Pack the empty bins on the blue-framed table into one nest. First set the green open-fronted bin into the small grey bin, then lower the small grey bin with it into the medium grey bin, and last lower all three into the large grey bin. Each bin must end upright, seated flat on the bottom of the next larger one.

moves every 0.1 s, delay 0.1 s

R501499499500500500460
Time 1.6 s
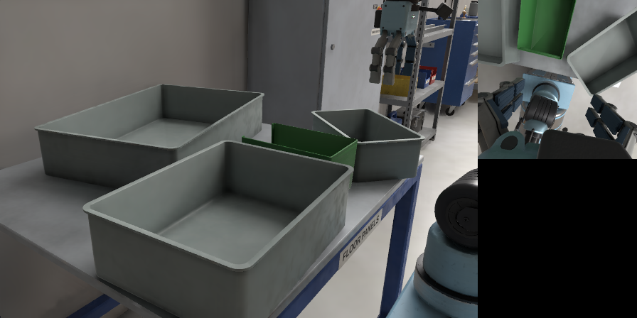C521 R581544484500600500559500580120

R494502499500500500460
R483507498500500500460
R470513497500500500460
R461516496500500500460
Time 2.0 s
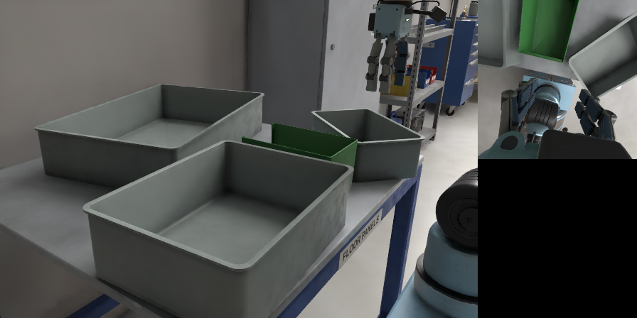C521 R575547484500600500559500580070

R455519495500500501466
R453520495
R453520495
R453519496
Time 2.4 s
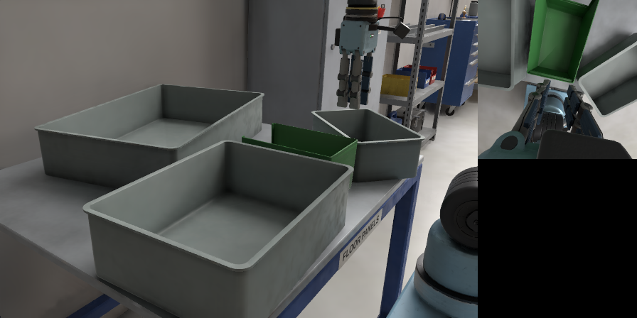C521 R556556482501600500559500580036

R453519496
R453520495
R454520495
R456519495
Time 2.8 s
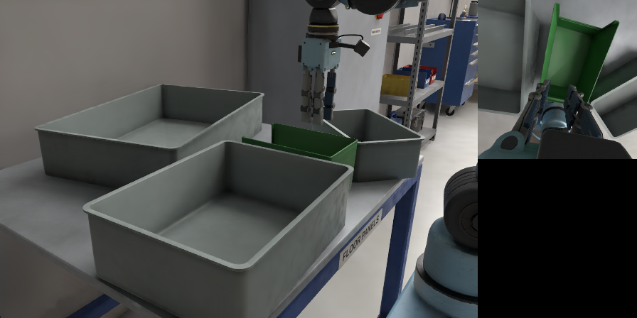C521 R537564481500600500559500580036

R462516496499499500500
R471512497
R483506498
R494502499
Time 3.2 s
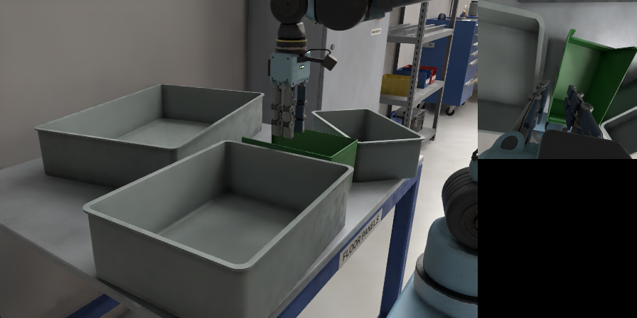C521 R525570480501600499559500581036

hold
hold
hold
hold
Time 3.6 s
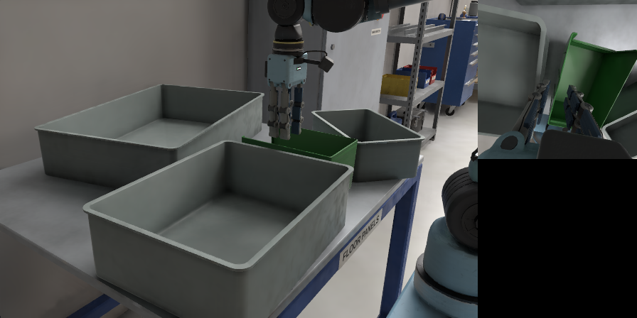C521 R525570480501600499559500581036

hold
R501498499
R502497499
hold
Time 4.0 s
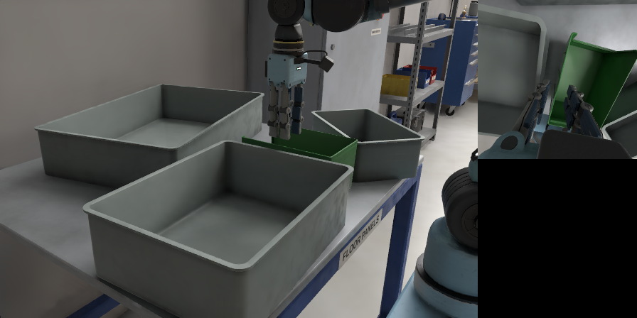C521 R525569480501600499559500581036

R501498499
hold
hold
R501510499500501501500
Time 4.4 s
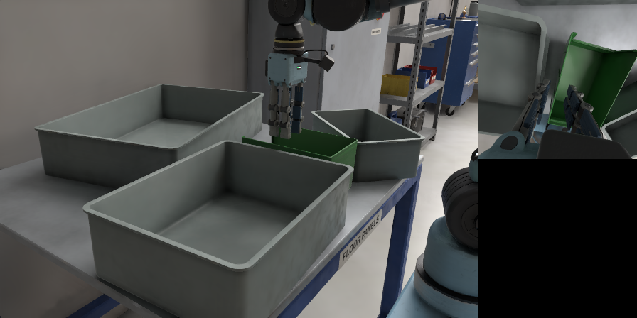C521 R525569480501600499559500581036

R501521499
R501530500
R500532500
R501534500
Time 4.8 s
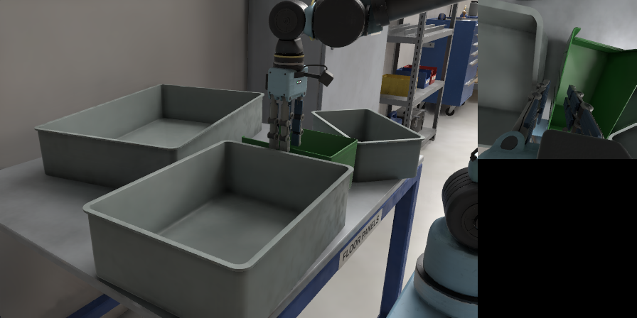C521 R525580480500600499559501580036

R501533500
R501528500
R500520499501500500464
R500511499
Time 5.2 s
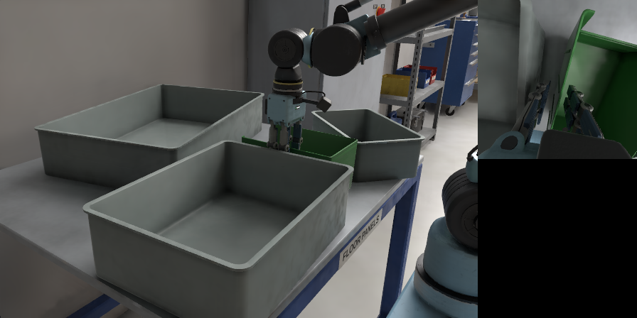C521 R525592481500600499559501580035

R501504499
R501500499
hold
hold
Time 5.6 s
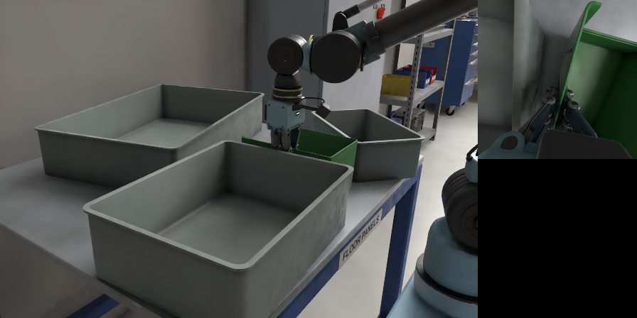C521 R525594480500600500559500581003

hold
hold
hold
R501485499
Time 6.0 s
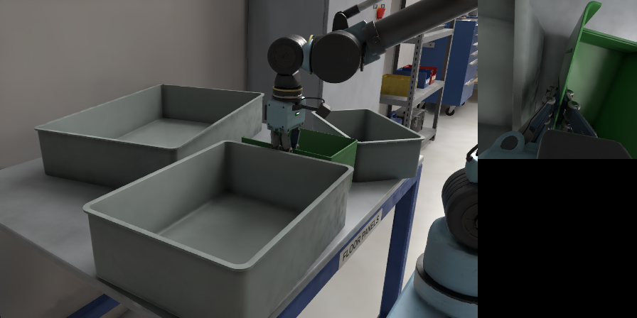C521 R525594480500600500559500581003

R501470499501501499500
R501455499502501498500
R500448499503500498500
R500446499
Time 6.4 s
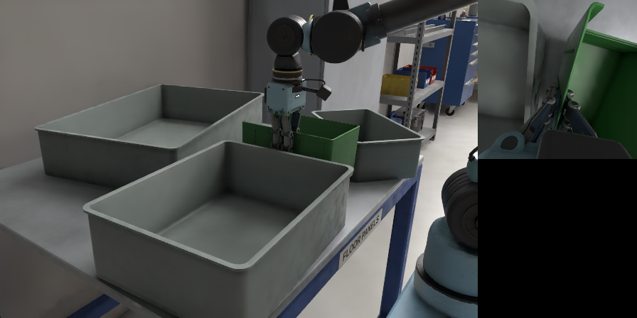C521 R525579480502600502560498580003

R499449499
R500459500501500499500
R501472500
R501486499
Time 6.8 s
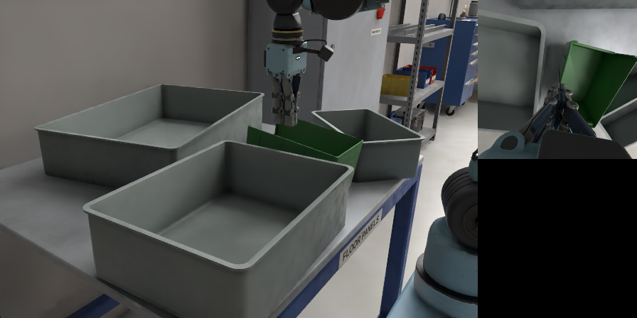C521 R525562480503600503560496580000

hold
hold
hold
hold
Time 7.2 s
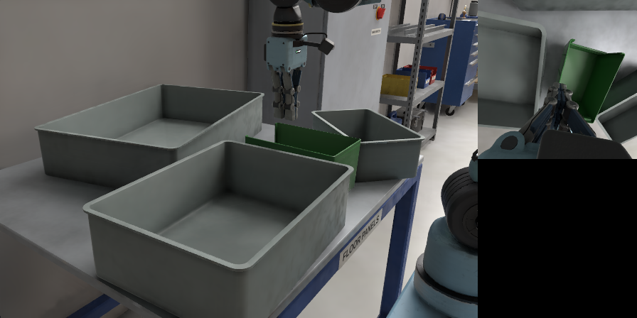C521 R524561480503600503560496580000

R503510501499500501536
R505522501
R506533502498501502500
R505537502498501502500
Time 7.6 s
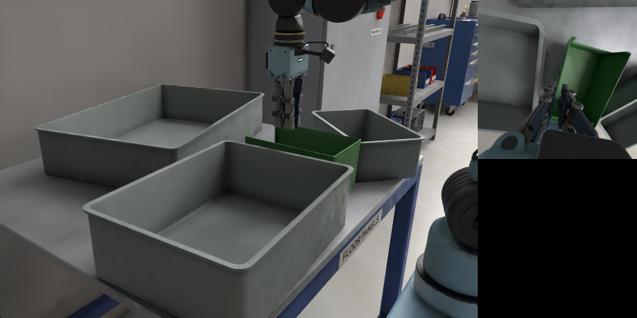C521 R526569481501600501560498580034

R504537502
R503535500499500501500
R501534499
R501533499
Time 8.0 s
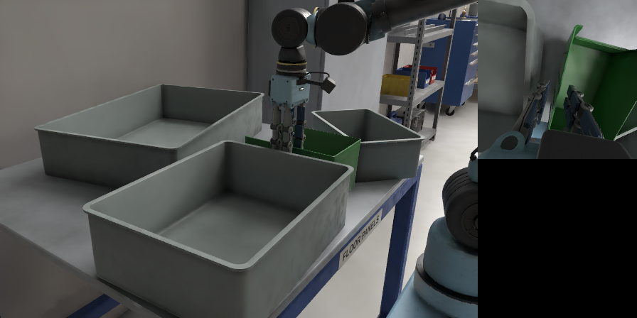C521 R527584482499600499560501580036

R500527499
R501519499500500500464
R501510499
R501504500
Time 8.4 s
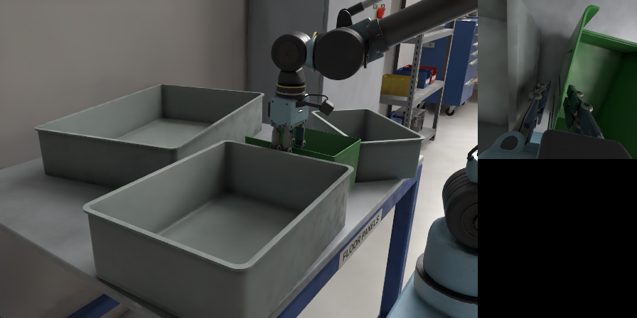C521 R526593481500600499560501580019

hold
R500499499500500500500
hold
R501499499
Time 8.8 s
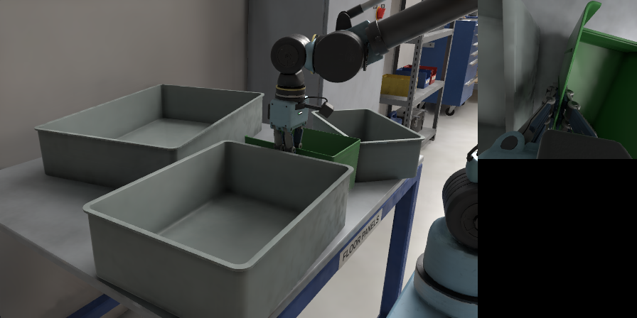C521 R527594482500600500560500580003

hold
hold
hold
R501486499500500500500
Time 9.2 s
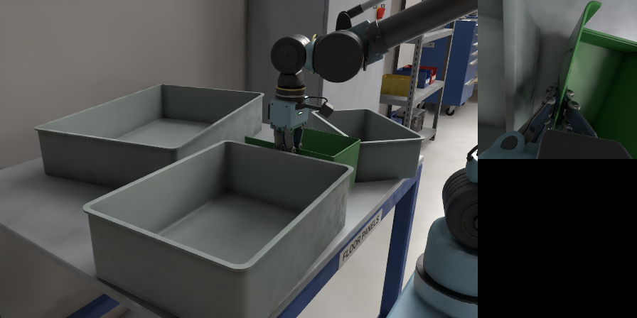C521 R527594482500600500560500580003

R502471499501500499500
R502456498502500499500
R501449499503500498500
R501446499
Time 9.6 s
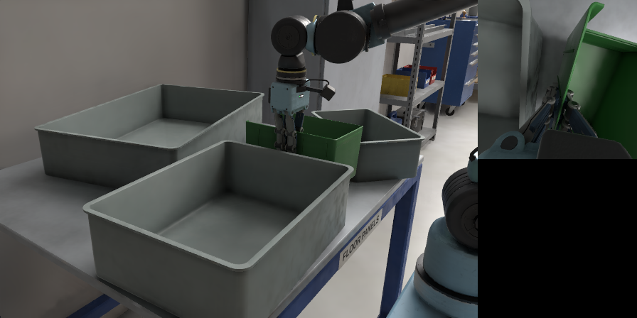C521 R527579481501600502560498580003

R501449500
R501458500501500499500
R501469501
R501483500
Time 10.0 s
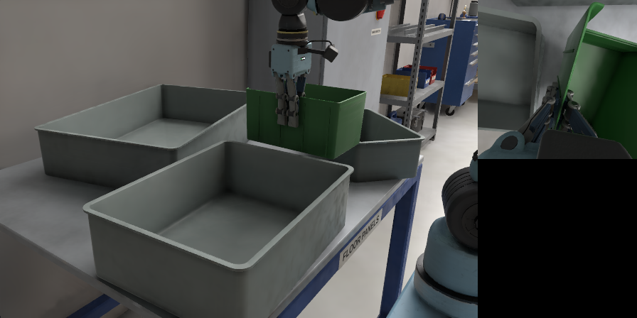C521 R527562482502600502560497580003

hold
R501498499
hold
hold
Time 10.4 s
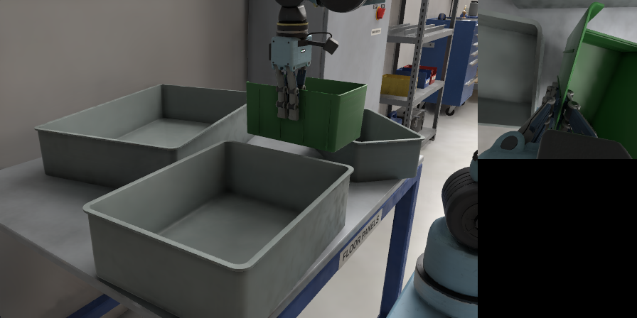C521 R527561482502600502560497580003

R509496512501505500500
R518495525501510500500
R528493537501515499500
R532493543502518499500
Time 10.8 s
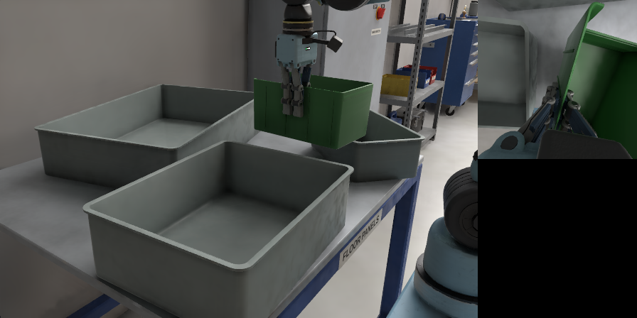C521 R533560490502600502569497572003

R534492547502519499500
R534493548502518499500
R536493548502518498500
R538493547502518498500
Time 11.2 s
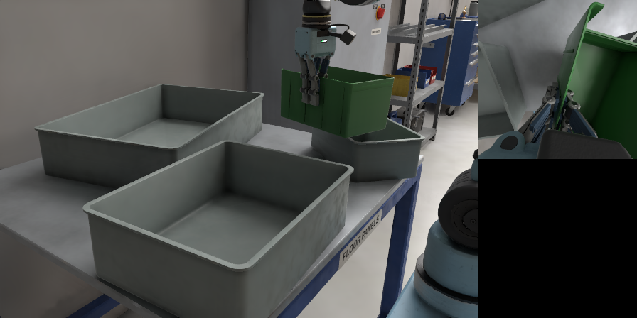C521 R547558509503600501585497552003

R539493546501518499500
R537494546501518499500
R536499544502517498500
R533505540502515498500
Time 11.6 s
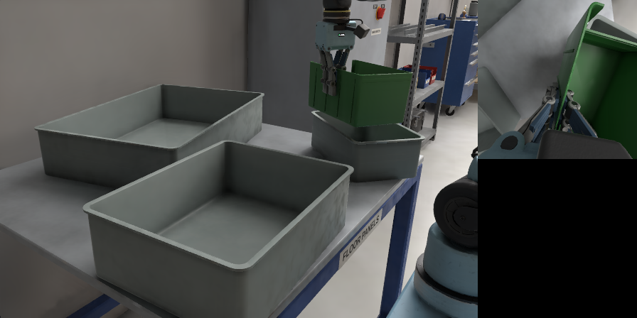C521 R562557528503600500596497529003

R525516529501510498500
R517525518501505499500
R510533508501502498500
R507535503
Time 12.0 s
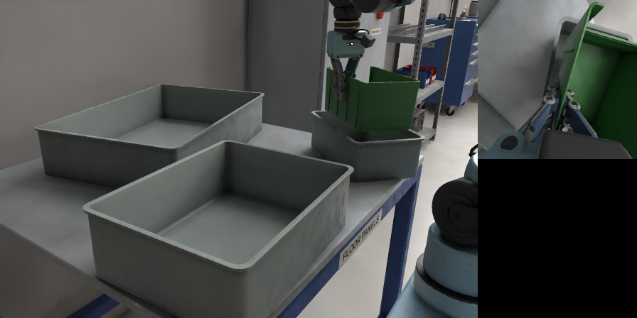C521 R570566536503600501598497520003

R505536502
R505535502
R503535501
R501533499
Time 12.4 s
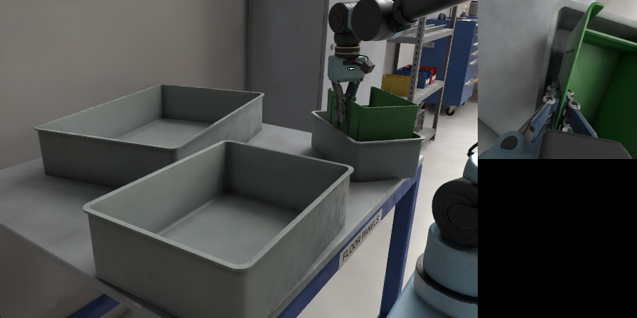C521 R571582537504600501598496519003

R501529499
R501523499
R501513500
R501505500500500500514
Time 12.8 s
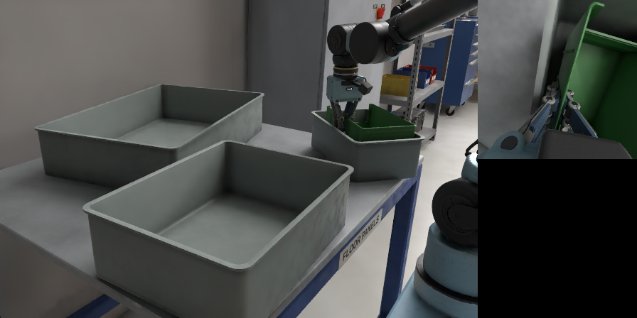C521 R571593537504600501598496520003

R501500500500500500503
R501501499
hold
hold
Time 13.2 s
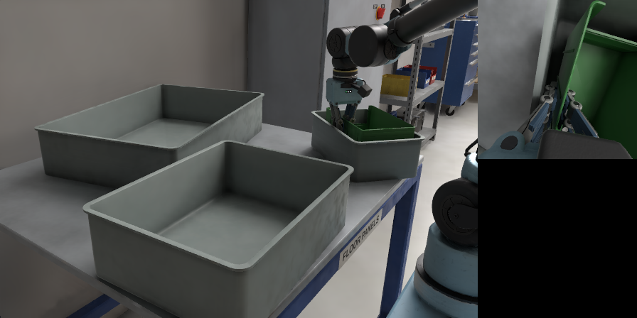C521 R571593537504600501598496520008

hold
hold
hold
R501483499
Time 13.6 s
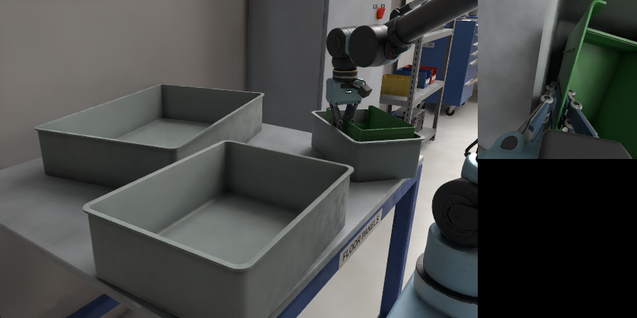C521 R571593537504600501598496520008

R501466499
R501450498
R503445499
R516449502500500501500
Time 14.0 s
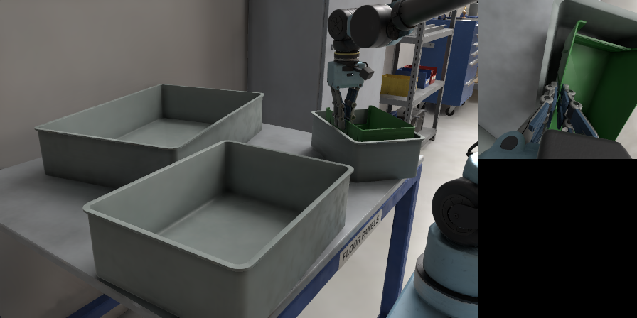C521 R571576536504600501598496520008

R531461506500500501534
R547481510500500502500
R556497512499500502500
R560505514499500502500
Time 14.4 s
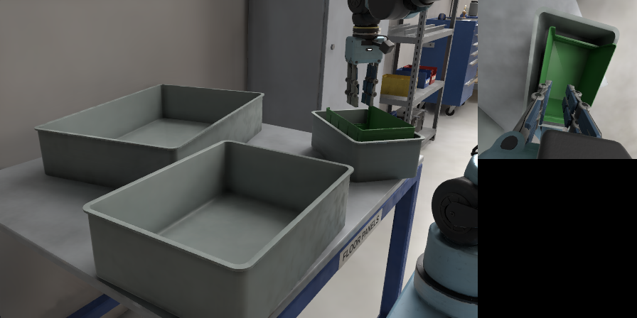C521 R587567540501600500598499520042

R558506514500500501500
R547505510
R534504506500500500500
R519502502
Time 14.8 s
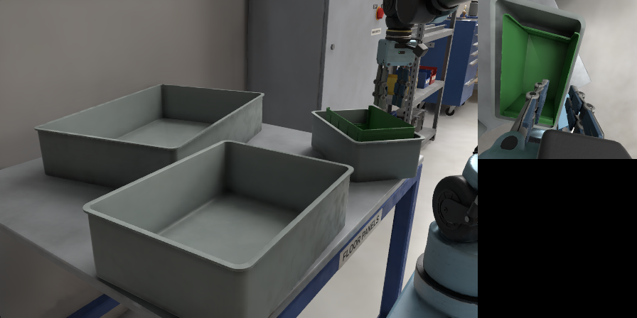C521 R605569543499600500598502520042

hold
hold
hold
R501513500501500499497
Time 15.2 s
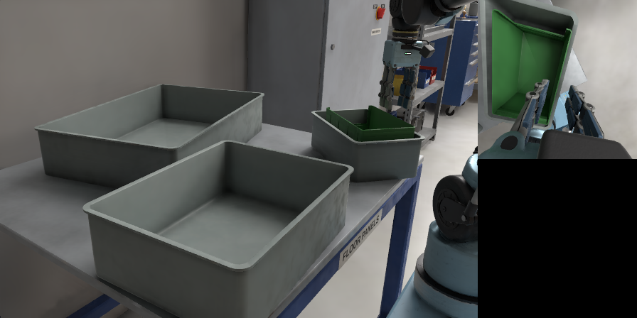C521 R607570544499600499598501520042

R501526500500499499507
R501536500500499500500
R502538500
R502541500
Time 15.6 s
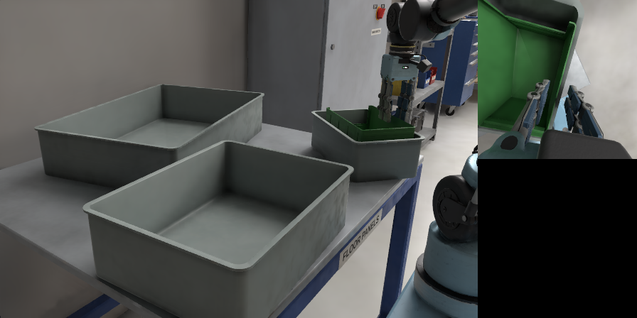C521 R607583544500600500598500521039

R501540500500500500489
R500533500
R501524499500500500464
R501513500
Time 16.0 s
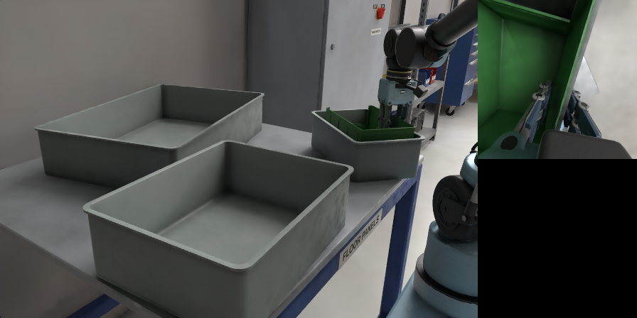C521 R607597544500600500598500521017

R501505499
hold
hold
hold
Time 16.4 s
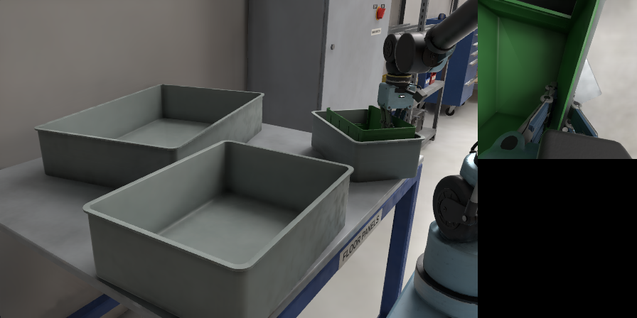C521 R607598544500600500598500520008

hold
hold
hold
hold
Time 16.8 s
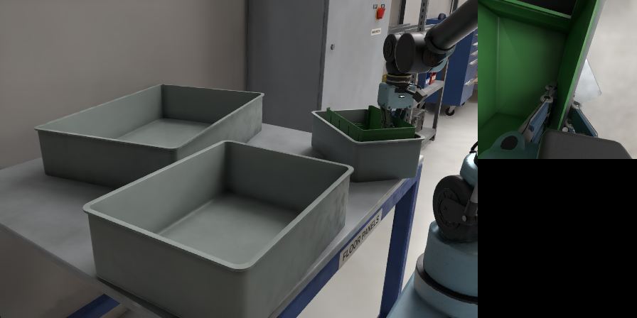C521 R607598544500600500598500520008

hold
hold
hold
hold
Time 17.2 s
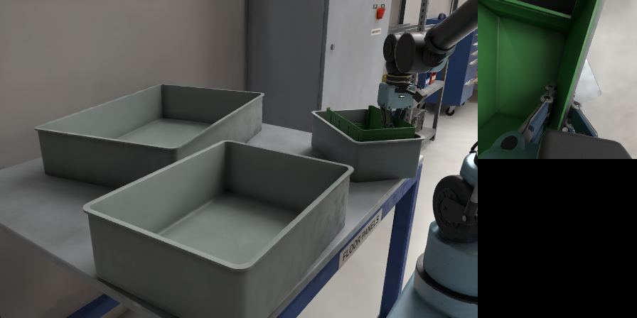C521 R607598544500600500598500520008

hold
hold
hold
hold
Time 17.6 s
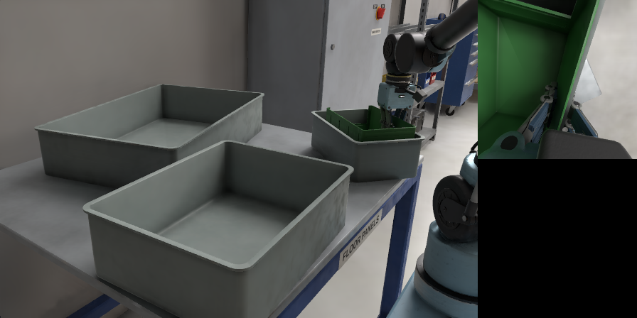C521 R607598544500600500598500520008

R500490498500500501500
R499476496500500502500
R497460493499500503500
R494451490499500504500
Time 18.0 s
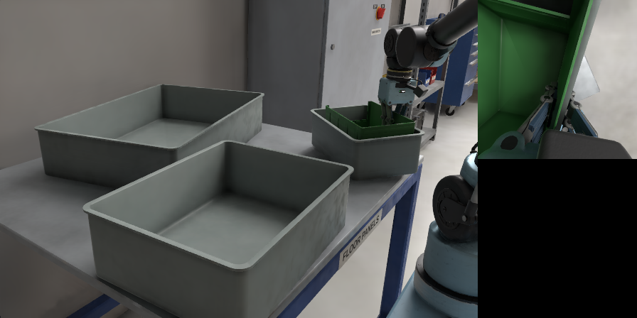C521 R606590543499600500598501520008

R492446487499500505500
R490447484
R488450481
R488455479500500502500
